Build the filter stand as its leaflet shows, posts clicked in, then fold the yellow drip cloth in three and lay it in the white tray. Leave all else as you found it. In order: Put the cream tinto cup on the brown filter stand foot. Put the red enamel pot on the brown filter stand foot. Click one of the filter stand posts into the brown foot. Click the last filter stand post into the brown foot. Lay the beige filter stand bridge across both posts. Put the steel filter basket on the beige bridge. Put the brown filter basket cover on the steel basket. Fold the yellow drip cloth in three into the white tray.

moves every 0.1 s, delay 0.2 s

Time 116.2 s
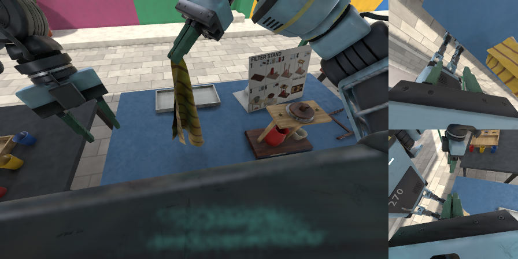C556 R489538323437564456442500582002e587534316 L449566292520594473578502563050e374526264

hold
hold
hold
hold
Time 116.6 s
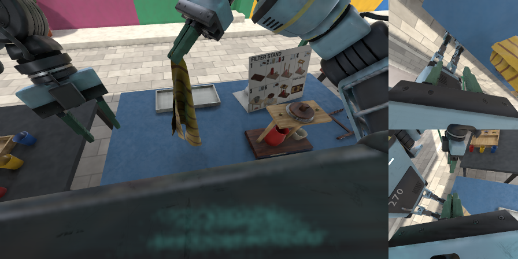C556 R489538323437564456442500582002e587534316 L449566292520594473578502563050e374526264

hold
hold
hold
hold
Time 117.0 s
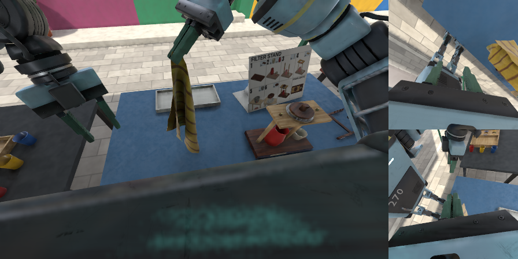C556 R489538323437564456442500582002e587534316 L449566292520594473578502563050e374526264

hold
hold
hold
hold
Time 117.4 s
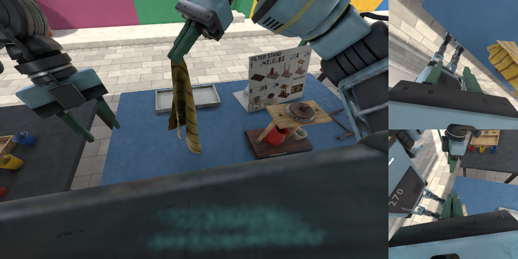C556 R489538323437564456442500582002e587534316 L449566292520594473578502563050e374526264

hold
hold
hold
hold
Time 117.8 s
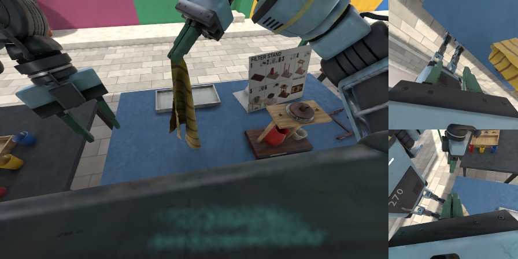C556 R489538323437564456442500582002e587534316 L449566292520594473578502563050e374526264

hold
hold
hold
hold
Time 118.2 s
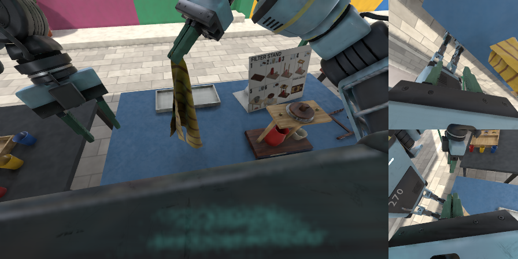C556 R489538323437564456442500582002e587534316 L449566292520594473578502563050e374526264

hold
hold
hold
hold
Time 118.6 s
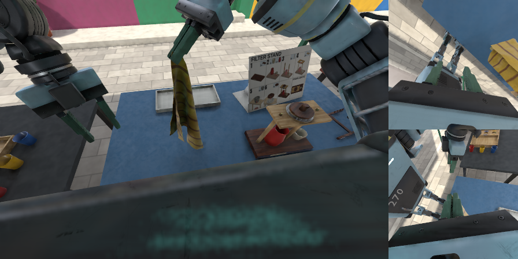C556 R489538323437564456442500582002e587534316 L449566292520594473578502563050e374526264

hold
hold
hold
hold
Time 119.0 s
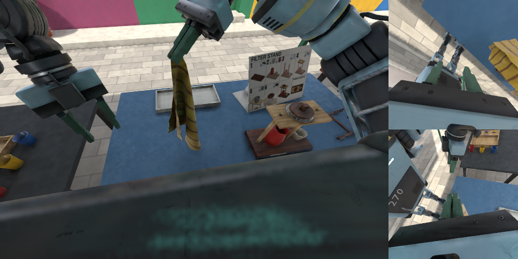C556 R489538323437564456442500582002e587534316 L449566292520594473578502563050e374526264

hold
hold
hold
hold
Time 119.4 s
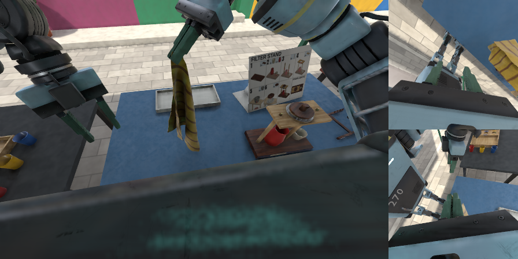C556 R489538323437564456442500582002e587534316 L449566292520594473578502563050e374526264

hold
hold
hold
hold
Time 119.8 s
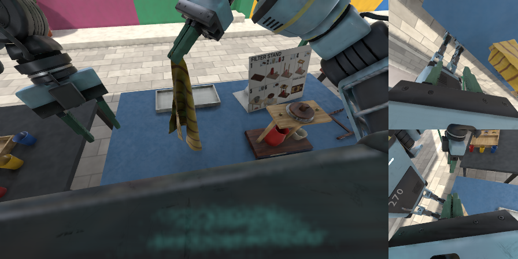C556 R489538323437564456442500582002e587534316 L449566292520594473578502563050e374526264

hold
hold
hold
hold
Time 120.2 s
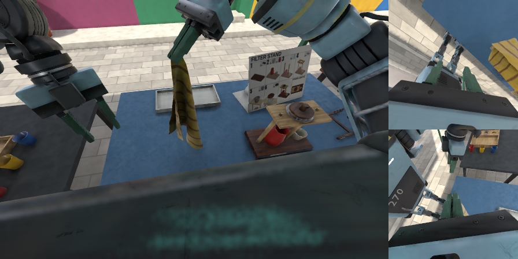C556 R489538323437564456442500582002e587534316 L449566292520594473578502563050e374526264

hold
hold
hold
hold
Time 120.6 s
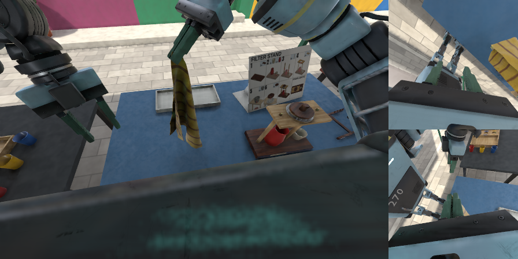C556 R489538323437564456442500582002e587534316 L449566292520594473578502563050e374526264

hold
hold
hold
hold
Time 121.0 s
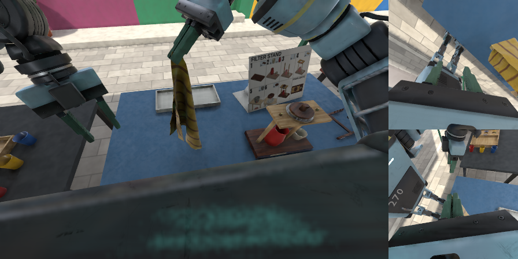C556 R489538323437564456442500582002e587534316 L449566292520594473578502563050e374526264

hold
hold
hold
hold
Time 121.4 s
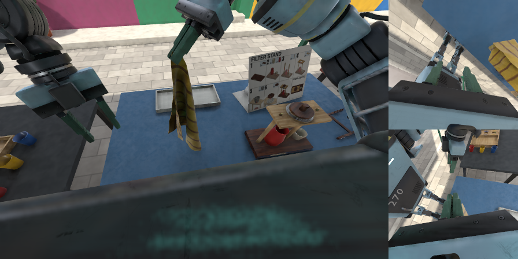C556 R489538323437564456442500582002e587534316 L449566292520594473578502563050e374526264

hold
R490500499
R480500498
R474499498
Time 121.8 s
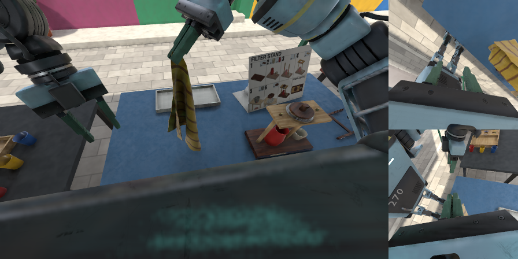C556 R489538323437564456442500582002e587534316 L449566292520594473578502563050e374526264

R474499498
R478499498
R483500499e487495501
R487500499
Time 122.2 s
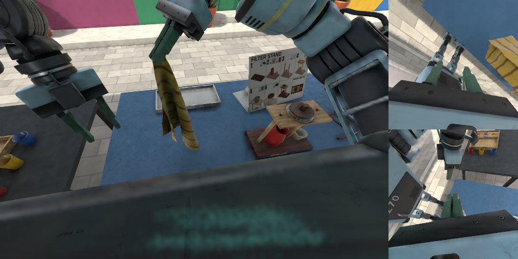C556 R478537322438565456442500582002e579533318 L449566292520594473578502563050e374526264

R490499499
R495500500
hold
hold
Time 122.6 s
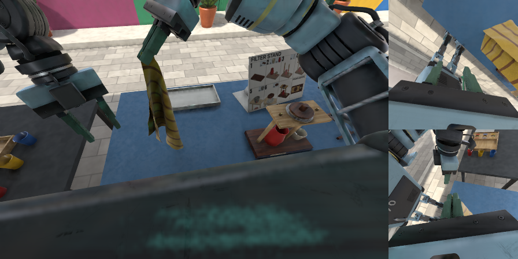C556 R473537322438564456442500582002e573532318 L449566292520594473578502563050e374526264

hold
B502500500
B510498500
B522495500
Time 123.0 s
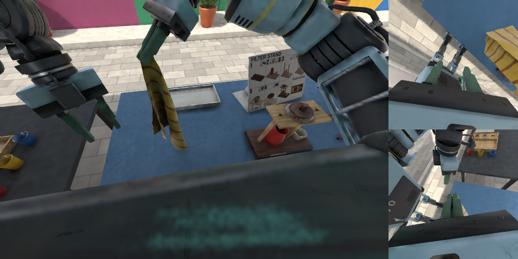C556 R473537322437564456442500582002e573532318 L449566292520594473578502563050e374526264

B536492501
B547489501
R500501505499500500500 B555487501
B558487501
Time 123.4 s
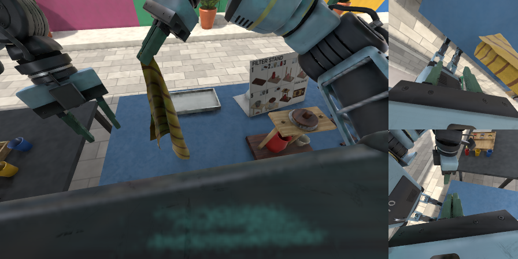C555 R473537322437565456442500582002e573532317 L449566292520594473578501563050e374526263

B557488501
B553488501
B545490501
B534492501
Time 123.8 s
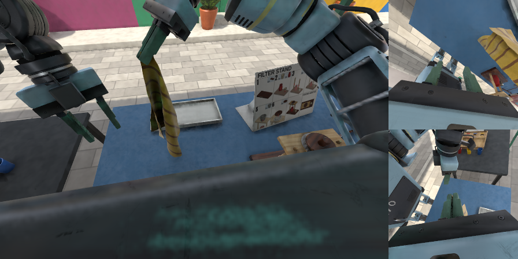C556 R473537322437564456442500582002e573532315 L449566292520594473578502563050e374526261

B521495501
hold
hold
hold
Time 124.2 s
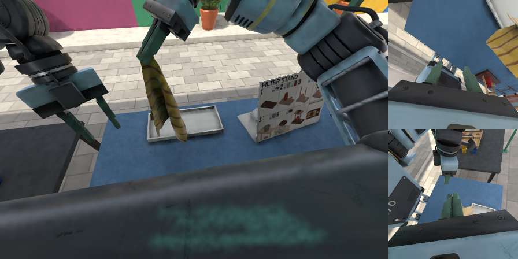C556 R473538322437564456442500582002e573532317 L449566292520594472578502563050e374526263

hold
hold
hold
hold
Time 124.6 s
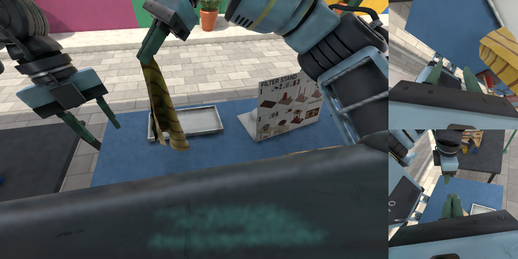C556 R473537322437564456442500582002e573532319 L449566292520594473578502563050e374526265

hold
hold
hold
hold
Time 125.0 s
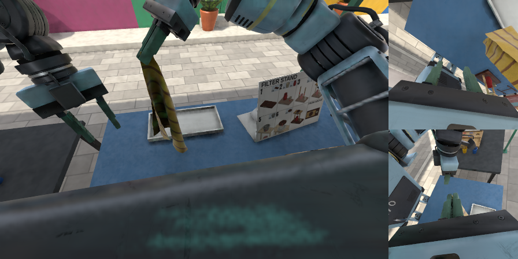C556 R473537322437564456442500582002e573532319 L449566292520594473578502563050e374526265

R503500513500503500500 L500503504503503499484
R507500526500507500500 L499506509507506498500
R509500535500509500500 L499508514511509497500
R510500539500510500500 L499510516513511496500
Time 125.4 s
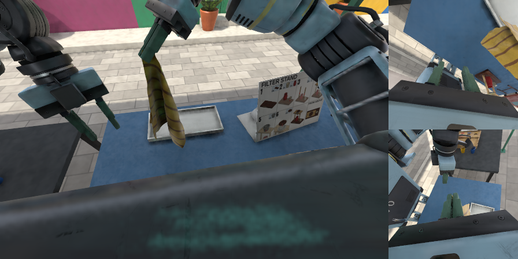C556 R473537324437564457444500583002e573532318 L449567293520594474579500562043e374526265

R509500537500510500500 L499511517514512496500
R508501533500509500500 L499511517514512496500
R506500527500507500500 L500511518514512496500
R505500522500506500500 L500510518515512496500
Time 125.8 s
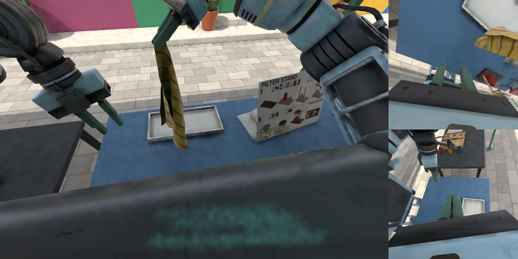C556 R477537340431564466456500590002e574532318 L449571300523597488587485547034e373529263

R504500517501505500500 L500510517515512496500
R503500512 L500510517514512496500
R501500506500502500500 L500510517514512496500
L499510517514512496500
